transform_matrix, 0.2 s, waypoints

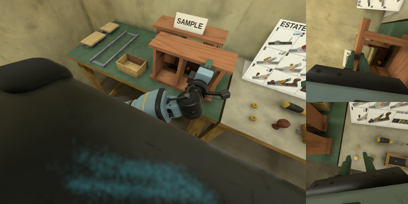R 586 -305 242, 39 16 -91, 37 -93 0, 36. L 553 15 214, 100 -2 0, 0 0 -100, 17. Base. Head 28 58. Camera 124 32 534, 47 25 -85, 47 -88 0
right matrix: 0.844 0.366 0.392 0.586 0.331 -0.930 0.156 -0.305 0.422 -0.002 -0.907 0.242; gripper: 0.036
left matrix: -0.018 0.002 1.000 0.553 -1.000 0.004 -0.018 0.015 -0.004 -1.000 0.002 0.214; gripper: 0.017
base: 0.000 0.000 0.000
head: 0.489 1.013

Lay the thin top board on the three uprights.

right matrix: 0.844 0.366 0.392 0.586 0.331 -0.930 0.156 -0.305 0.422 -0.002 -0.906 0.242
left matrix: -0.018 0.002 1.000 0.553 -1.000 0.004 -0.018 0.015 -0.005 -1.000 0.002 0.214; gripper: 0.031
head: 0.492 1.012
